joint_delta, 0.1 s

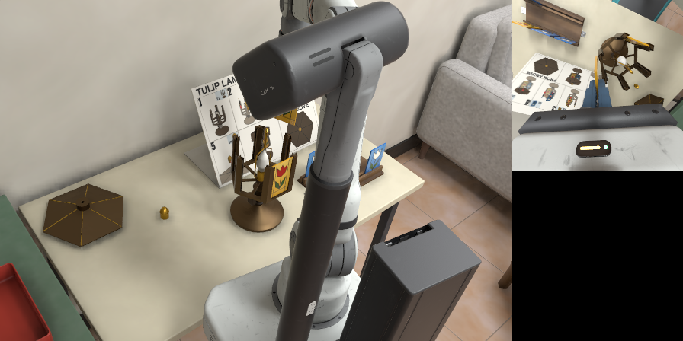R joints 20 7 105 0 68 -55, 475 -154 1113, 0 0 -100, -58 82 0, 3. Torso joints 479. Base. Camera -428 477 1826, 63 -40 -67, -47 -88 8

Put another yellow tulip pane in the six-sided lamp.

R486504516506484467501 B500500500
